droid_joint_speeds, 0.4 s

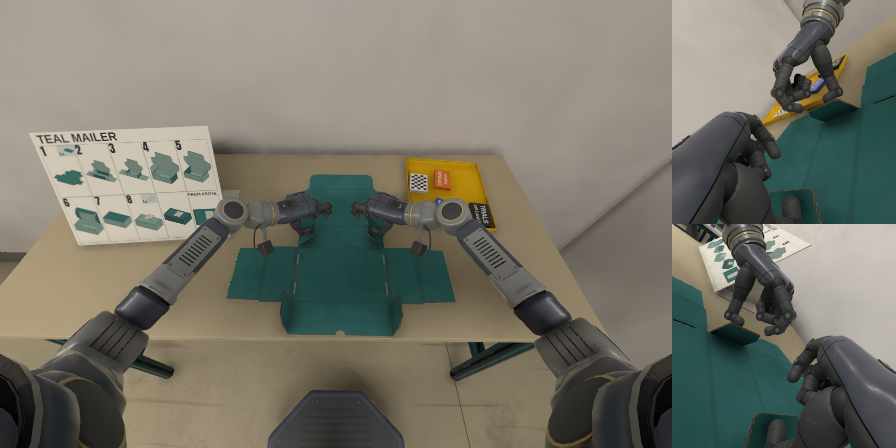R joints 49 44 -77 75 99 -44 -66, 560 -75 913, 23 42 -88, 42 77 48, 25, tips 17 19 106, 17 75 108, 6 43 74, -10 40 66, -22 39 59. L joints 44 43 -75 74 97 -43 -65, 561 46 913, 22 -43 -88, -40 78 -48, 25, tips 16 -19 107, 16 -74 108, 6 -44 74, -10 -40 66, -22 -39 60. Torso joints 637. Base. Head 0 52. Camera 109 0 1491, 61 0 -79, 0 -100 0

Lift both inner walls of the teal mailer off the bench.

[0.20, 0.52, -0.05, 0.24, -0.05, -0.52, 0.39, 0.74, -0.001, 0.003, -0.001, 0.000, 0.000, 0.000, 0.000, 0.000, 0.000, 0.000, 0.000, 0.000, 0.000, 0.000, 0.000, 0.23, 0.53, -0.10, 0.25, -0.02, -0.51, 0.40, 0.74, 0.000, 0.000, -0.002, 0.000, 0.000, 0.000, 0.000, 0.000, 0.000, 0.000, 0.000, 0.000, 0.000, 0.000, 0.000, 0.000, 0.000, 0.000, 0.000, 0.00, 0.00]
